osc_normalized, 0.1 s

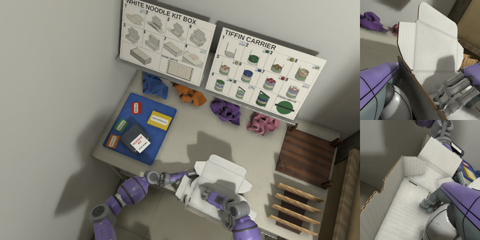R 513 4 816, 2 2 -100, 7 100 2, 92, tips 12 -6 125, 21 102 126, 4 100 125, -12 104 122. L 522 129 829, -19 -84 -51, -98 22 0, 96, tips 15 36 106, 21 -131 106, 4 -130 108, -13 -131 105. Base. Camera 276 47 2332, 33 20 -92, 50 -86 -1

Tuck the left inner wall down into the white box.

[0.000, 0.000, 0.000, 0.000, 0.000, 0.000, -0.99, 0.000, 0.000, 0.000, 0.000, 0.000, 0.000, 0.000, 0.000, 0.000, 0.000, 0.000, 0.000, -0.031, -0.030, 0.003, -0.003, 0.008, 0.026, -1.00, 0.000, 0.000, 0.000, 0.000, 0.000, 0.000, 0.000, 0.000, 0.000, 0.000, 0.000, 0.000, 0.000, 0.000, 0.000]
